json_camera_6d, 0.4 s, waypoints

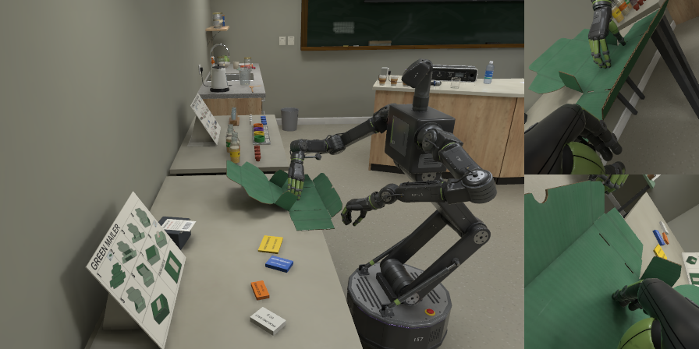R 154 86 1893, -21 92 33, 7 35 -93, 96, tips 14 -14 122, 21 105 124, 4 106 125, -12 107 122, -27 103 103. L 365 191 1641, -16 86 48, 78 41 -47, 7, tips 15 -36 124, 21 -58 125, 4 -58 125, -13 -58 121, -28 -61 109. Base. Camera 1610, -1 -93 -38
{"right": {"position": [0.154, 0.086, 1.893], "rotation": [0.975, 0.173, 0.139, 0.071, 0.349, -0.934], "gripper": 0.096, "thumb": [0.014, -0.014, 0.122], "index": [0.021, 0.105, 0.124], "middle": [0.004, 0.106, 0.125], "ring": [-0.012, 0.107, 0.122], "little": [-0.027, 0.103, 0.103]}, "left": {"position": [0.365, 0.191, 1.641], "rotation": [0.602, -0.301, 0.740, 0.782, 0.411, -0.469], "gripper": 0.007, "thumb": [0.015, -0.036, 0.124], "index": [0.021, -0.058, 0.125], "middle": [0.004, -0.058, 0.125], "ring": [-0.013, -0.058, 0.121], "little": [-0.028, -0.061, 0.109]}, "base": [0.000, 0.000, 0.000]}

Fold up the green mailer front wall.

{"right": {"position": [0.156, 0.099, 1.900], "rotation": [0.978, 0.157, 0.139, 0.075, 0.357, -0.931], "gripper": 0.089, "thumb": [0.018, -0.008, 0.124], "index": [0.022, 0.106, 0.123], "middle": [0.005, 0.108, 0.126], "ring": [-0.012, 0.107, 0.122], "little": [-0.028, 0.104, 0.103]}, "left": {"position": [0.394, 0.192, 1.726], "rotation": [0.687, -0.278, 0.672, 0.689, 0.543, -0.480], "gripper": 0.007, "thumb": [0.015, -0.035, 0.124], "index": [0.021, -0.058, 0.125], "middle": [0.004, -0.058, 0.125], "ring": [-0.013, -0.058, 0.121], "little": [-0.028, -0.061, 0.109]}, "base": [0.000, 0.000, 0.000]}
